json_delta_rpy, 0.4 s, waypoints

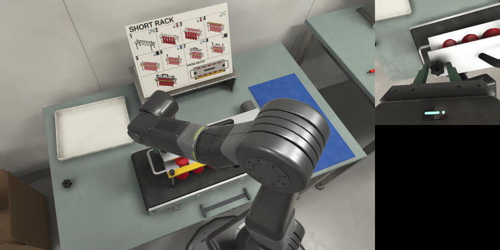R 451 119 288, 0 0 -100, -30 -95 0, 47. Base. Camera 96 255 1082, 43 -26 -87, -50 -86 1

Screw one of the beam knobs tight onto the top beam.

{"arm": {"position": {"x": 0.6, "y": -0.2, "z": 0.1}, "rotation": {"roll": 0.0, "pitch": 0.0, "yaw": -0.1}, "grip": 0.00}, "base": {"forward": 0.0, "left": -0.1, "turn_left": 0.0}}
